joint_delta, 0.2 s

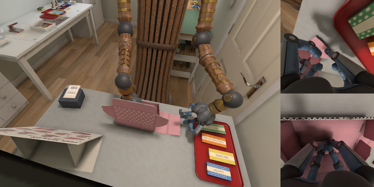R joints -27 12 14 76 8 -82 -32, 608 -33 23, 3 20 -98, 70 69 17, 0, tips 0 -8 179, 8 2 179, -2 9 180, -10 0 179. L joints 23 11 -5 75 30 -94 -105, 591 277 45, 3 -50 -87, -5 87 -50, 14, tips 0 -1 179, 34 0 133, 0 -34 132, -35 0 133. Torso joints 616. Base. Camera 1044 73 751, -65 -11 -75, -21 98 3

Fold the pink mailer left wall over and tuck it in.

R501501501479504520493500t500532476i457498464m502456463r541500466 L497502495500483501500501t500501500i500500500m500500500r500500500 T499 B500500500
